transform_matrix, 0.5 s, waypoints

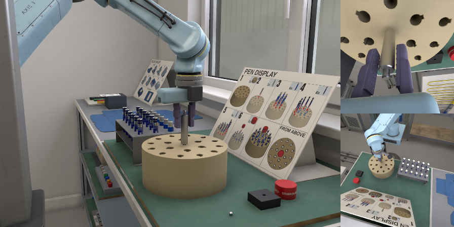R 96 -489 166, 0 0 -100, 3 -100 0, 26. Camera -627 -163 350, 92 -35 -20, -36 -93 0
matrix: 1.000 0.026 0.002 0.096 0.026 -1.000 -0.003 -0.489 0.002 0.003 -1.000 0.166; gripper: 0.026

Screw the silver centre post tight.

matrix: 0.697 0.717 0.003 0.104 0.717 -0.697 -0.002 -0.486 0.001 0.004 -1.000 0.167
